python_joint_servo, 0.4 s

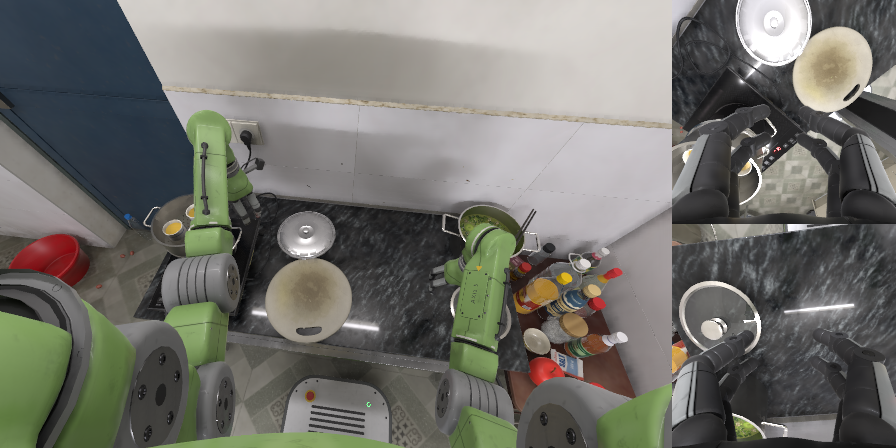R joints 13 -19 45 77 134 129 35, 432 -275 910, 0 1 -100, 8 100 1, 66, tips 18 -41 147, 18 40 147, -18 41 147, -18 -41 147. L joints 15 -1 74 36 64 -150 93, 522 306 1061, -5 -6 -100, -69 -72 8, 31, tips 18 24 147, 18 -24 147, -18 -23 146, -18 24 147. Torso joints 837. Base. Camera 104 9 1672, 55 7 -83, 12 -99 0
right.servo_j([0.224, -0.324, 0.784, 1.337, 2.339, 2.252, 0.616])
right.gripper.move(0.066)
right.move_thumb(0.018, -0.041, 0.147)
right.move_index(0.018, 0.040, 0.147)
right.move_middle(-0.018, 0.041, 0.147)
right.move_ring(-0.018, -0.041, 0.147)
left.servo_j([0.267, -0.012, 1.299, 0.632, 1.122, -2.611, 1.628])
left.gripper.move(0.031)
left.move_thumb(0.018, 0.024, 0.147)
left.move_index(0.018, -0.024, 0.147)
left.move_middle(-0.018, -0.023, 0.146)
left.move_ring(-0.018, 0.024, 0.147)
torso.move(0.837)
base.move(0.000, 0.000, 0.000)

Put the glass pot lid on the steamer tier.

right.servo_j([0.412, -0.245, 0.704, 1.260, 2.410, 2.125, 0.515])
right.move_index(0.018, 0.041, 0.147)
left.move_thumb(0.018, 0.023, 0.147)
left.move_middle(-0.018, -0.024, 0.147)
left.move_ring(-0.018, 0.025, 0.146)
